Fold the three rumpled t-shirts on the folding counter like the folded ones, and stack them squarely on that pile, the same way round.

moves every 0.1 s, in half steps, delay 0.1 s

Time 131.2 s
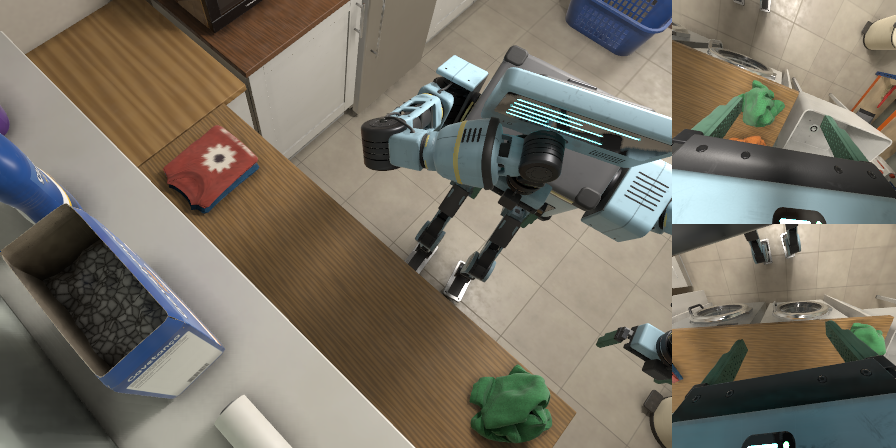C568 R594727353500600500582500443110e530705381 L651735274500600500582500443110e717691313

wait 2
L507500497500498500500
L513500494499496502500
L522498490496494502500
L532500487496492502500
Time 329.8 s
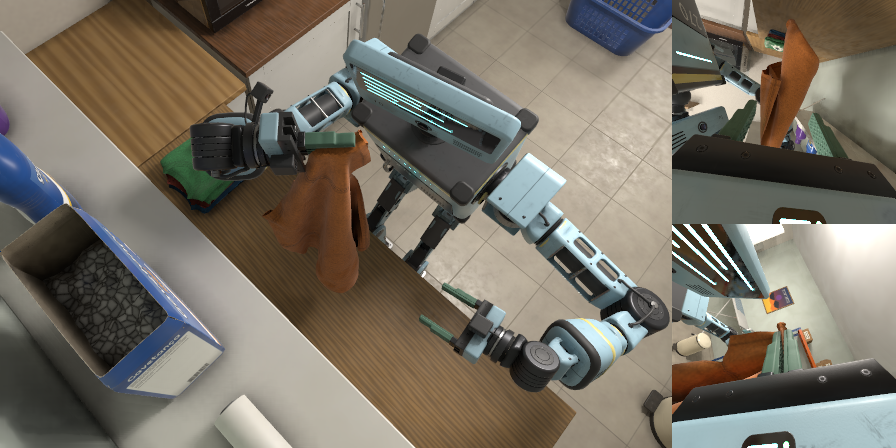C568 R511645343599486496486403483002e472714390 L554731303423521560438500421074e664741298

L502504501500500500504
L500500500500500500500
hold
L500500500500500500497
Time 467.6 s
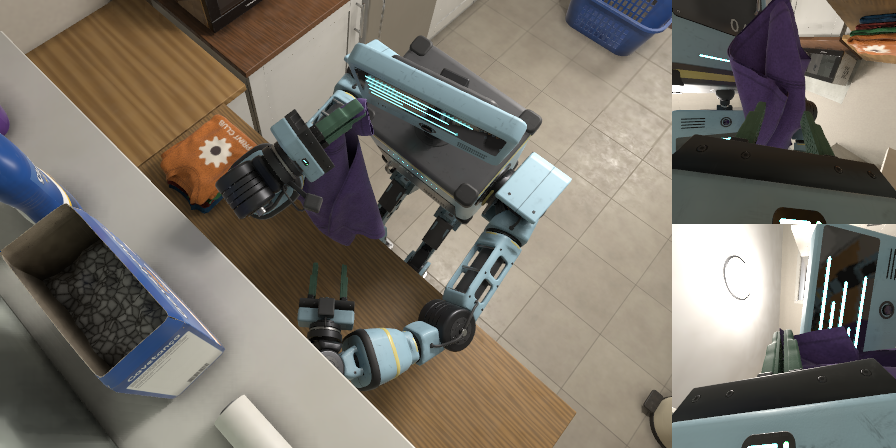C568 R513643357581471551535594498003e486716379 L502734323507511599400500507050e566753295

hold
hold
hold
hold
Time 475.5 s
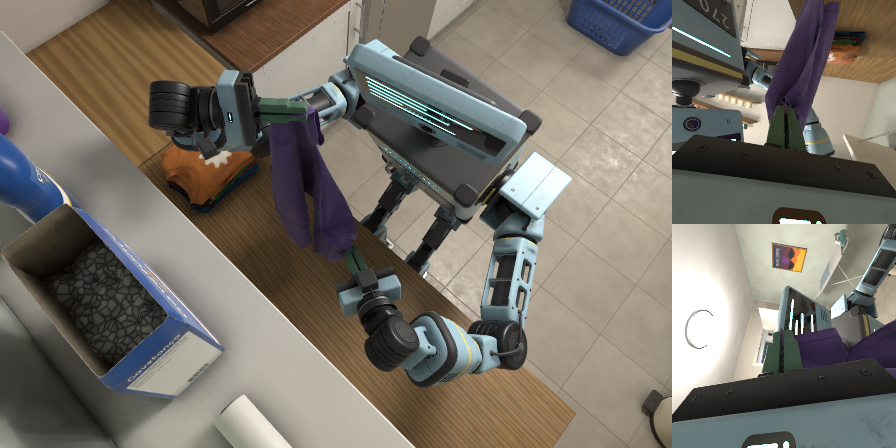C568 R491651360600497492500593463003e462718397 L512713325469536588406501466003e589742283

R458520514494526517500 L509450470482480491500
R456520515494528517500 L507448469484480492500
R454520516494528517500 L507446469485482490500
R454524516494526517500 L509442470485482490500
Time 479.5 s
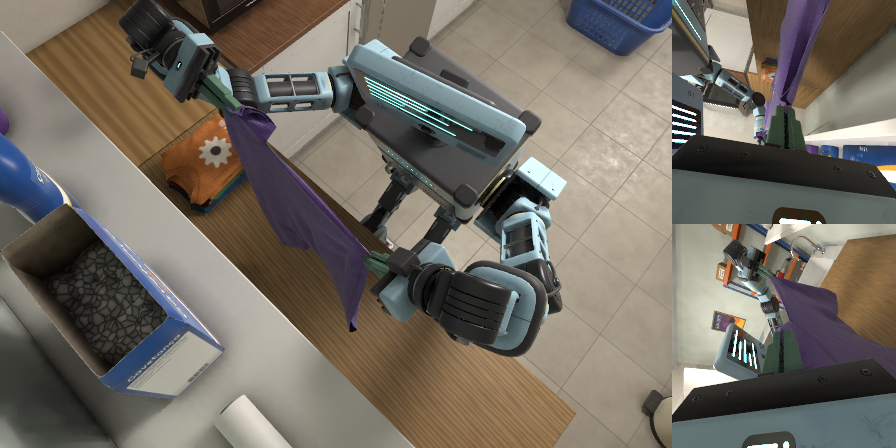C568 R460666371572526436443576468003e445722425 L517674306450571551429500430003e588695299

hold
hold
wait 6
R507492519504508498500 L510494514503494502500
R515486537506518494500 L523490531506486506500
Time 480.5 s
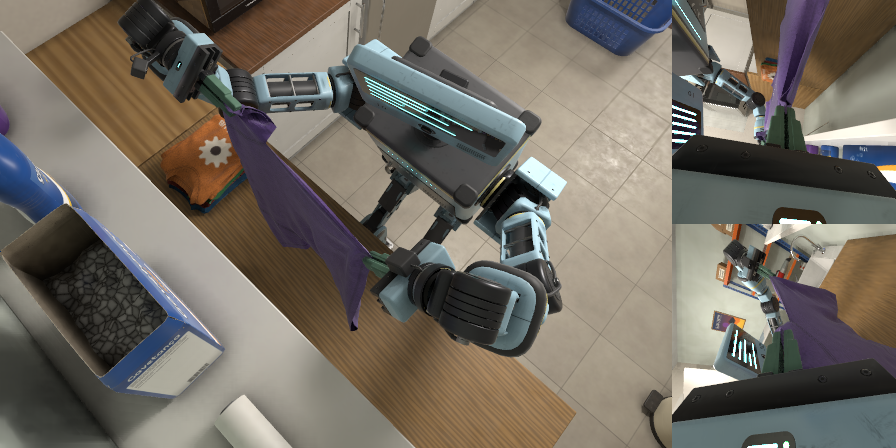C568 R460666371572526436443576468003e445722425 L517674306450571551429500430003e588695299

R522482549507526493500 L535488543509476512500
R522484549507532493500 L537490547514470516500
R507488535506534494500e491500556 L518496532514468518500e571530466
R482496510507534493500 L491502511513468520500
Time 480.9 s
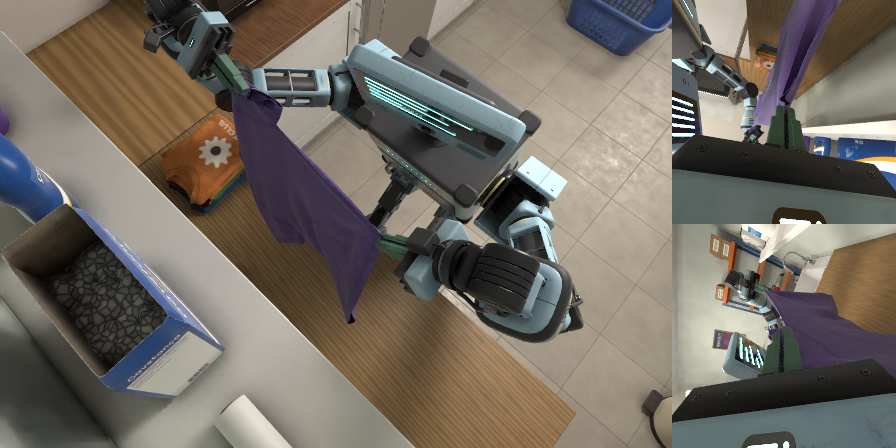C568 R464663380560527425443580482003e443724434 L523672314438563546441500419003e600701292

R437502465507536493500 L445508471513466520500
R394506420507536493500 L406512432512466522500e490526489
R369508393505536492500 L383514408510466522500
R360514387504536490500 L380518404509466524500e465522495
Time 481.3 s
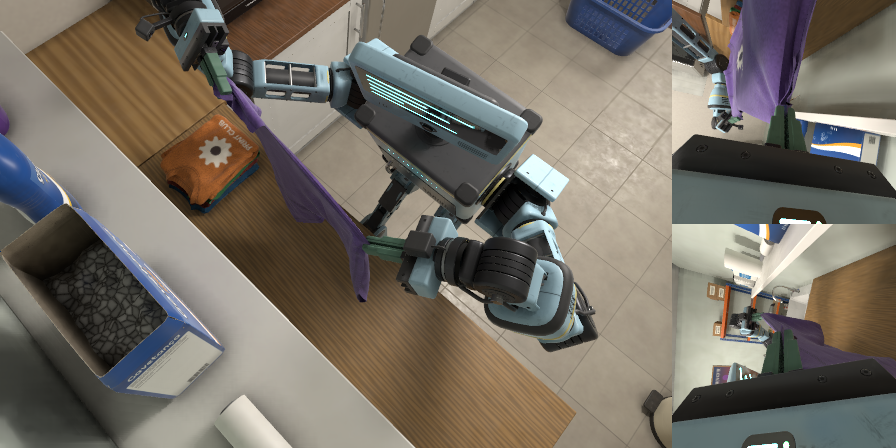C568 R452663374540528413445583501003e442722438 L513673310420549533462500408003e605706288

R385526412503538492500 L403532428507464523500
R414548444504536493500 L430554457504466524500
R445592475511526493500e482558522 L453596480502478515500
R467634496519512495500 L464636489501494503500e519570474
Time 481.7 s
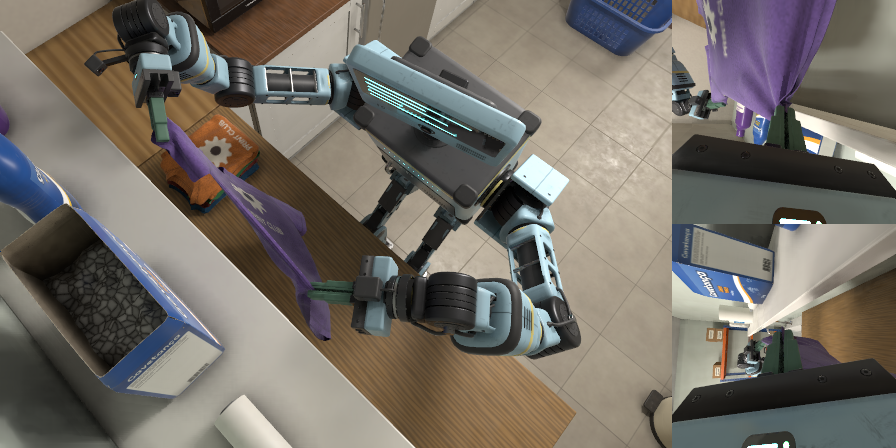C568 R428669355518529406453586518003e443721432 L492680294407534514486500401003e602713285

R487652506524506496500 L455650474499504494500
R509636512525502497500 L451630462498506496500e487556490
R518644516529502495500e494576541 L461636464501504491500
R530618528525502497500 L486600484499506494500e501544494
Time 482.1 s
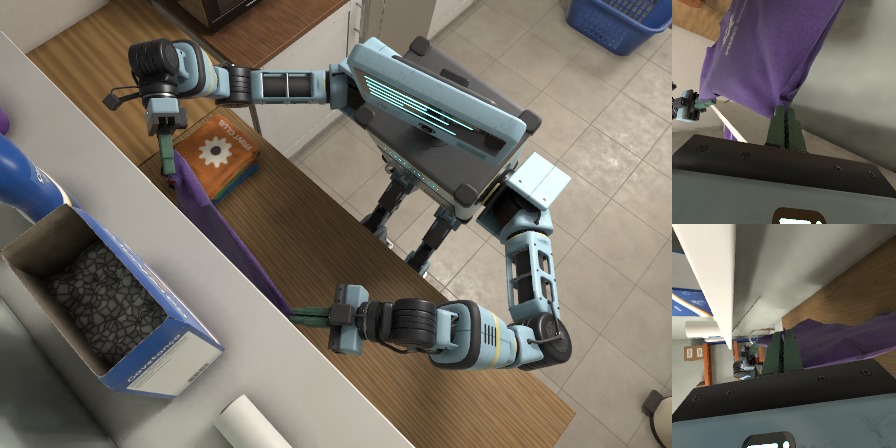C568 R425699355513544411457583535003e439738443 L483710288407535513486500401003e602728281

R546614536518494497500 L521596511498512487500
R564598545508484498500 L551584532496518483500
R574600548507478497500 L571592544495522478500
R580592550504476498500 L583590549493524477500e560524495
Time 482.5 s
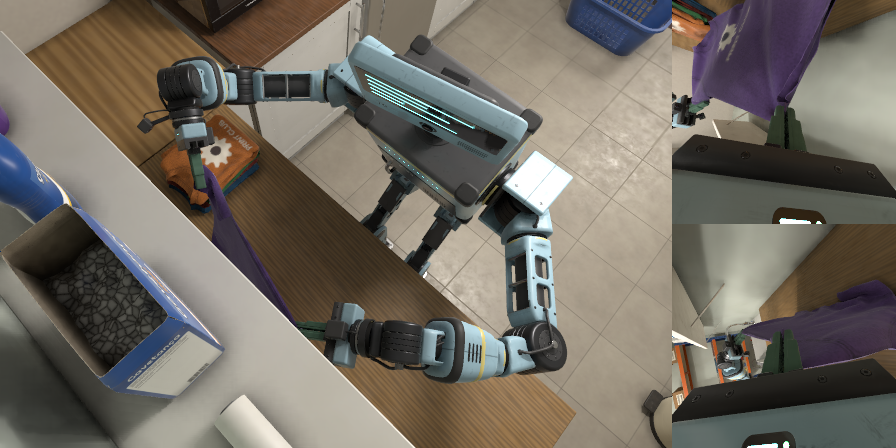C568 R434723363517555418457579544003e440751456 L486731290412542520478500402003e606737280

R583590552504476498500 L589594558492526479500
R586586556504476498500 L592596564492526479500
R586582556504476498500 L597598567492526479500e564522502
R582578553504476498500 L600598567490526478500
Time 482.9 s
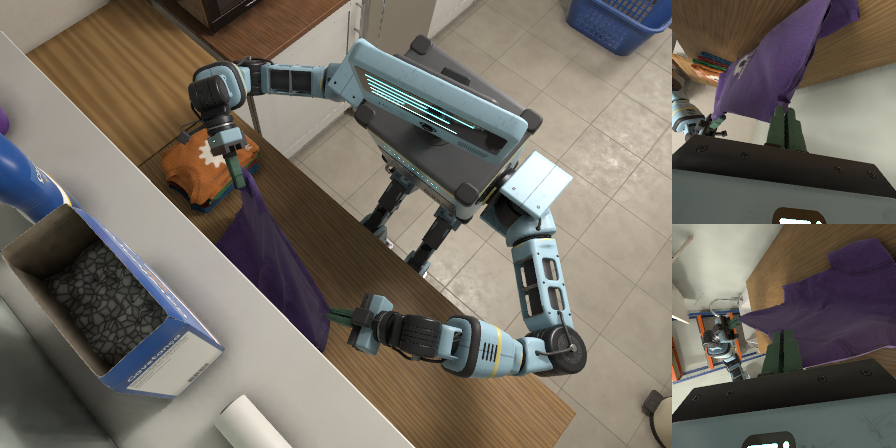C568 R451742374530556423451578538003e445761474 L504751302424556532461499408003e619743279

R577570550503476499500 L596592565489524479500
R574562548503476499500e536494567 L592588564488524481500
R569556548506478499500 L589586562488526481500
R565550547504478500500 L582580561488526481500
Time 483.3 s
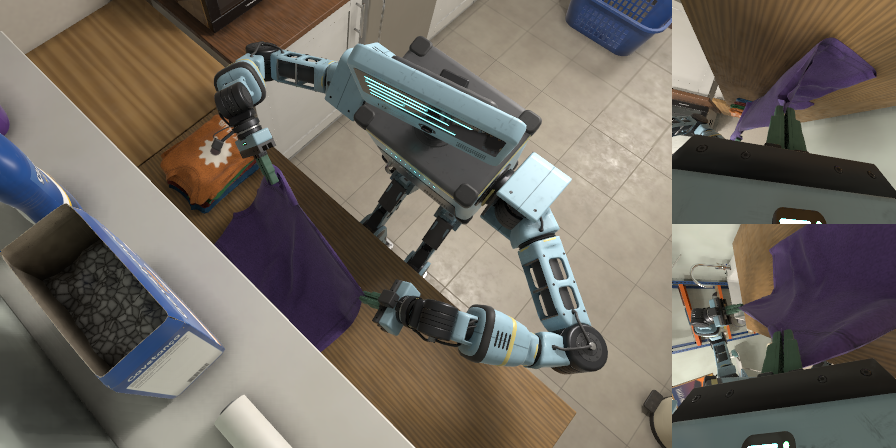C568 R468758385543558431445578531003e453763490 L524771316439569539446500416003e632747281

R559546541503480499500 L576576559491518485500e532506508
R554542538504486498500 L568568557492512490500
R547534531504488500500 L557552545493508493500
R536526522504488500500 L545540533494506491500
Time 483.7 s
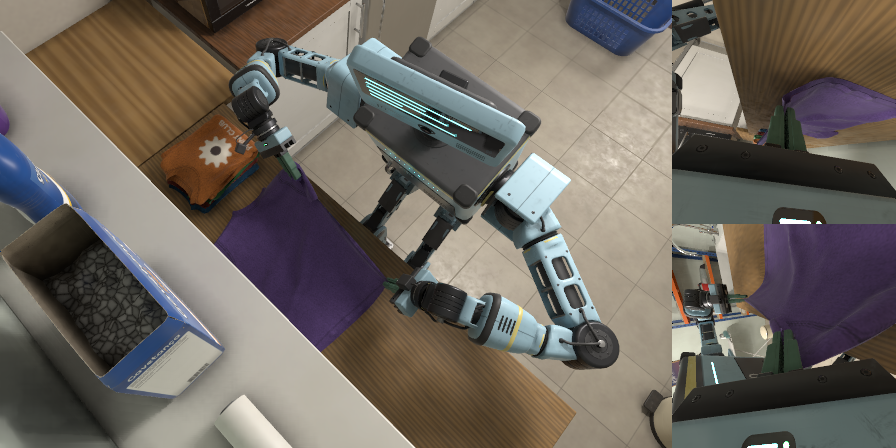C568 R481768394552559439442577526003e459769497 L540788329452578541435500424003e640749283

R523518512504488500500 L531528519494506491500
R515512507504490500500 L519518507494506494500
R508506503503492499500 L511508502496504495500
hold
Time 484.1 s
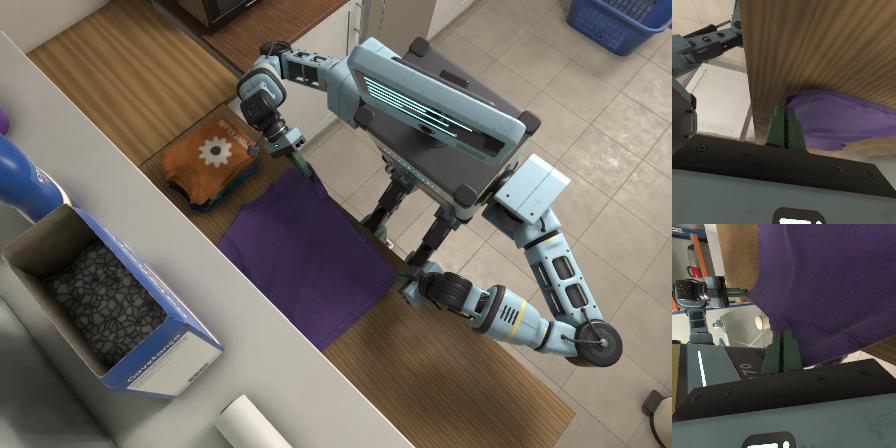C568 R487772398556561445439576523003e461772498 L548794334458582539431500427003e642750284

hold
L500500500500502500500
hold
hold
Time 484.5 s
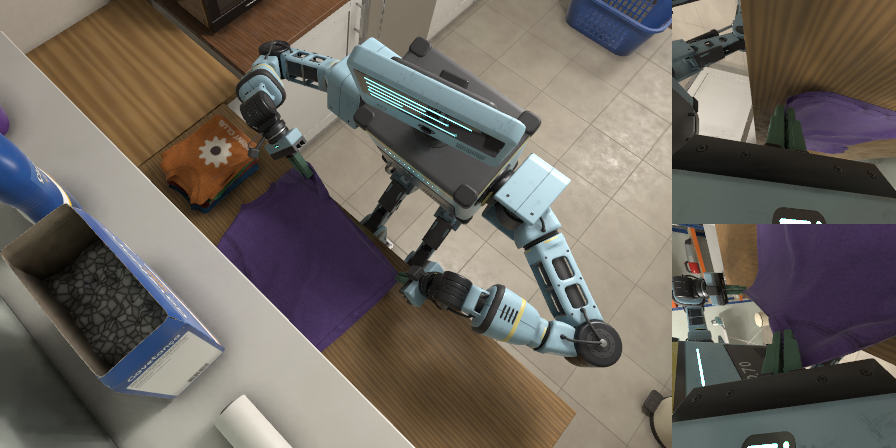C568 R487772398558561446440576522003e460771497 L548794334460583539431500428003e642750284

hold
hold
Re502476513
Re500448523
Re499438525
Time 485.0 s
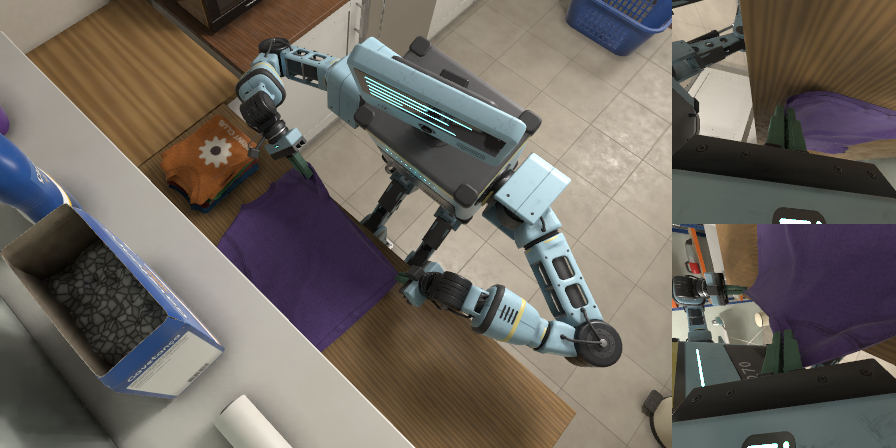C568 R487772398558561446440576522003e460770498 L548794334460583539430500428003e642750284

Re497444520
Re498450515
Re499456513
Re501464510
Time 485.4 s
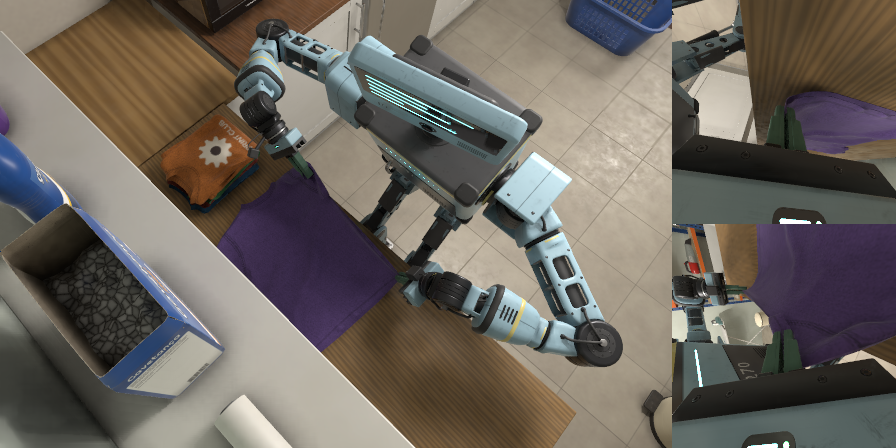C568 R487772398558561446440576522003e460757502 L548794334460583539430500428003e642750284

Re500472507
R500500500e501476506
R502502501500500500500e500482504 Le498506499
R500498500
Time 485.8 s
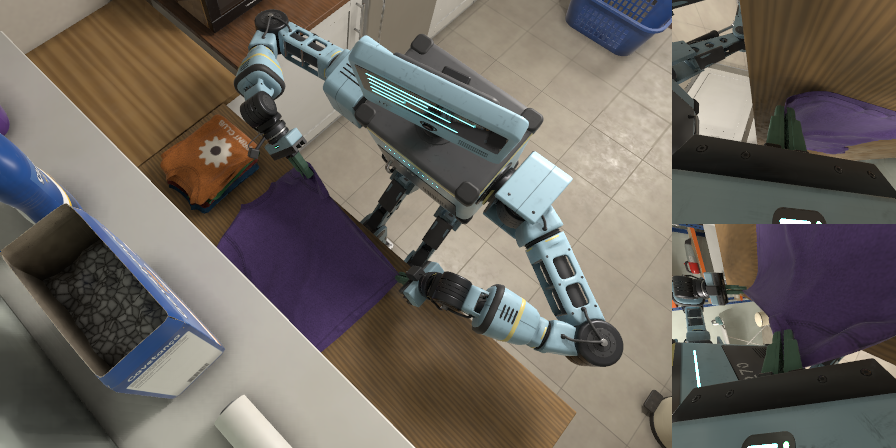C568 R488772398557561446439576522003e460751504 L548794334460583539430500428003e642749285

Re499490502
hold
hold
hold
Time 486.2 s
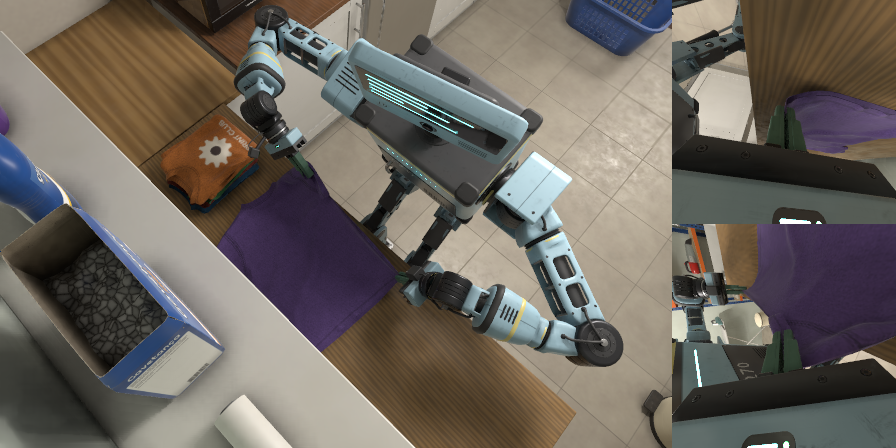C568 R488772398557561446439576522003e460747504 L548794334460583539430500428003e642749284

hold
hold
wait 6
R493506496504504500500 L490500494498502499500
R486512489508508503500 L481500486495502497500
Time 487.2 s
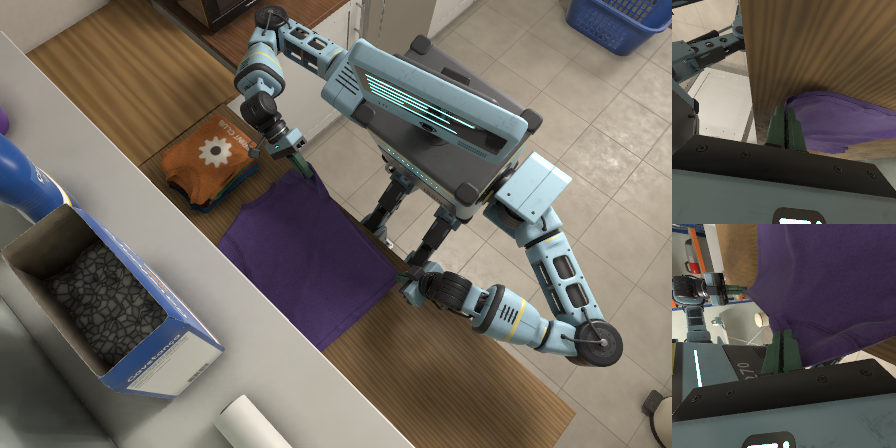C568 R488772398557561446439576522003e460748504 L548794334460583539430500428003e642749284

R477520481512510503500 L470500479493504493500
R470526477517514503500 L466502474494506491500
R465528473515514502500 L467504477498506487500
R466528472512510503500 L472504480505504484500
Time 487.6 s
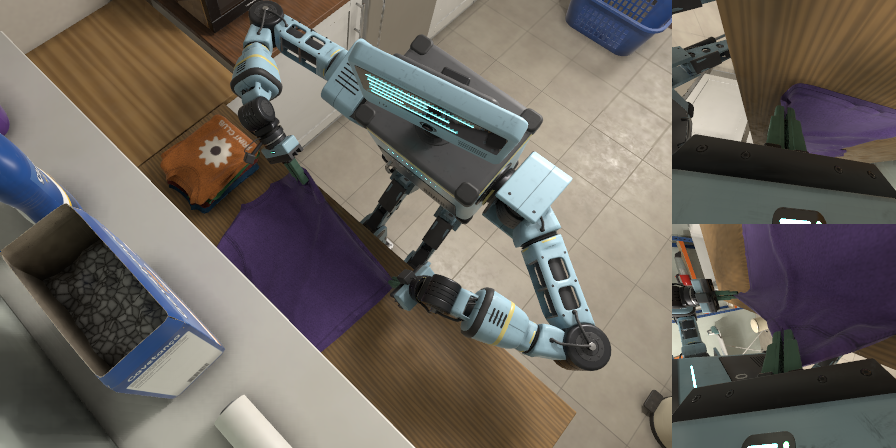C568 R483776394552567447440573533003e456740500 L543795330465586537428501430003e634750282

R467530473510508504500 L475508484509504482500
R469530474508508503500 L476510485512504481500
R469530474508508503500 L478512486512504481500
R471532475508506503500 L481514486512502481500
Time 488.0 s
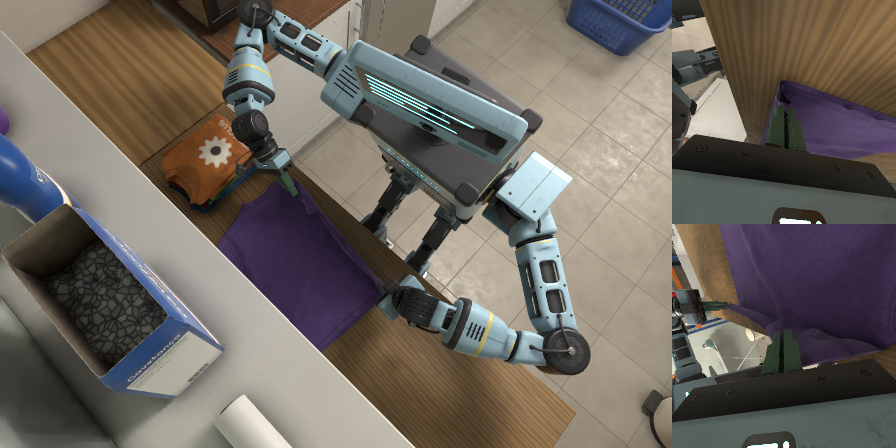C568 R476783388547572449442569543003e452729492 L537796326477587543427514433003e623751280

R473534479509506501500 L482516487511502483500
R477534481507508500500 L485516490508502486500
R486522489 L492510495
hold
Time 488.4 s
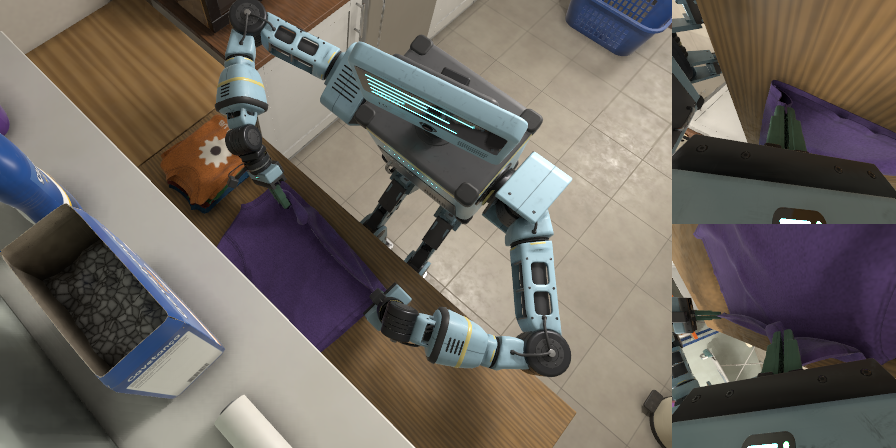C568 R471790383544575452443566550003e448723483 L533799323489586551429528436003e615753280

L502500501500500500500
R500498500
L500500500
hold
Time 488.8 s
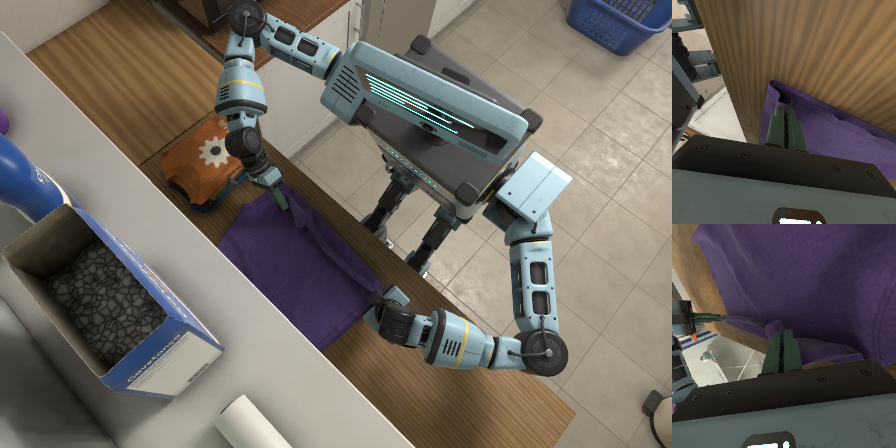C568 R470791383544575451444565550003e448723482 L533800323489585551429529436003e614753280

hold
R491518492504504500500 L493508496506502494500
R482536484507508500500 L488516493509502489500
R478548482507508500500 L486524489511502486500e467506503
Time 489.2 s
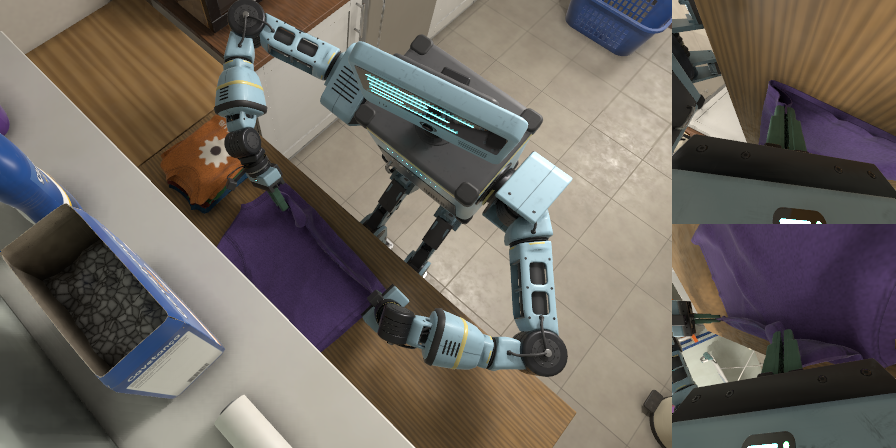C568 R469792382543576452444565552003e447723480 L532800323491585552429531437003e613754280

R479544485507506500500 L487522490510502487500
R486536489506506499500 L490518494506502490500
R491526492504506500500 L497514498504502493500
R495514497 L498506499502500497500
